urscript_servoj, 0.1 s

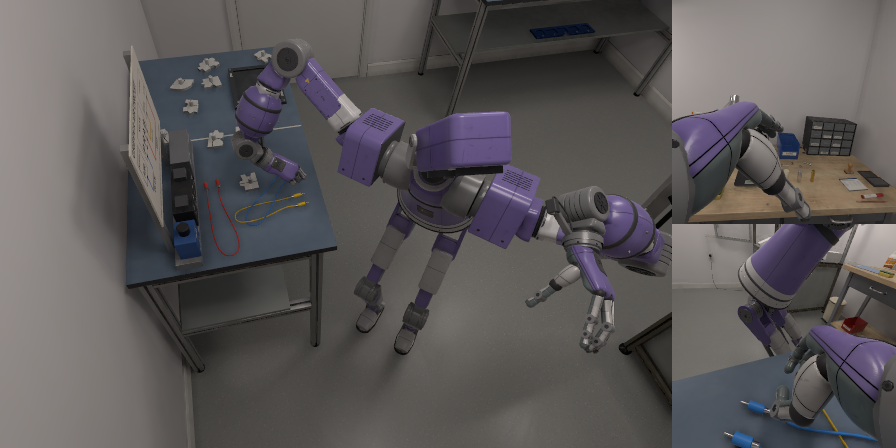R joints 45 129 -72 116 -36 72 57, 91 -438 47, -41 -3 -91, -7 100 0, 11, tips 17 29 106, 17 65 108, 7 43 74, -10 40 66. L joints 49 98 39 133 70 -89 101, 416 342 454, 77 -17 -61, -50 -76 -41, 96, tips 15 12 123, 21 -106 124, 4 -106 125, -13 -107 122. Torso joints 371. Base. Camera 899 146 1172, -52 -27 -81, -51 86 4
servoj([0.7902, 2.2446, -1.2499, 2.0292, -0.6205, 1.2484, 1.0012]) # right
rq_move(227) # right
set_thumb([0.017, 0.029, 0.106]) # right
set_index([0.017, 0.065, 0.108]) # right
set_middle([0.007, 0.043, 0.074]) # right
set_ring([-0.010, 0.040, 0.066]) # right
servoj([0.8637, 1.7185, 0.6851, 2.3194, 1.2131, -1.5541, 1.7631]) # left
rq_move(0) # left
set_thumb([0.015, 0.012, 0.123]) # left
set_index([0.021, -0.106, 0.124]) # left
set_middle([0.004, -0.106, 0.125]) # left
set_ring([-0.013, -0.107, 0.122]) # left
set_torso([0.371])
set_base([0.000, 0.000, 0.0000])

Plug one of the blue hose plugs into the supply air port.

servoj([0.7956, 2.2179, -1.3171, 1.9753, -0.6390, 1.2364, 0.9291]) # right
set_thumb([0.017, 0.028, 0.106]) # right
set_middle([0.006, 0.043, 0.074]) # right
set_ring([-0.010, 0.040, 0.065]) # right
set_base([0.000, 0.000, -0.0004])
